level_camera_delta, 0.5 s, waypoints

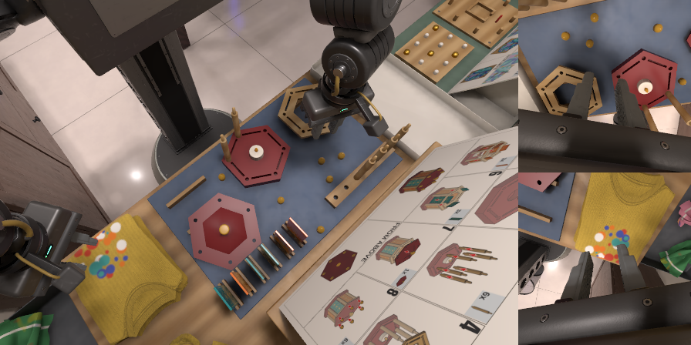R -294 462 38, 0 100 0, -23 0 -97, 31. L 129 497 287, 0 100 0, -95 0 -32, 28. Base. Camera 703, -1 93 36, 100 1 0

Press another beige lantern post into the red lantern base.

R500500500 L597504479500454500500 B500500500
